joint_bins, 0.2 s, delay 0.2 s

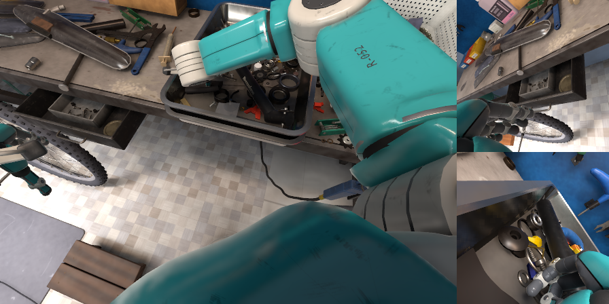R joints 98 31 -119 84 44 -76 117, 465 -185 44, 17 -13 -98, 69 -69 21, 5, tips 11 20 72, 12 40 73, 4 29 49, -7 27 44, -14 26 40. L joints 56 44 -32 141 50 -116 60, 314 129 152, 0 0 -100, -100 0 0, 63, tips 10 8 81, 14 -69 82, 3 -70 83, -8 -70 80, -19 -69 68. Torso joints 307. Camera 105 -32 379, 41 -23 -88, -49 -87 0

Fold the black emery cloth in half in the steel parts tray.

128 129 128 129 128 129 127 0 128 131 128 128 128 128 128 128 128 128 128 127 128 128 128 128 128 128 128 128 128 128 255 128 128 128 128 128 128 128 128 128 128 128 128 128 128 128 128
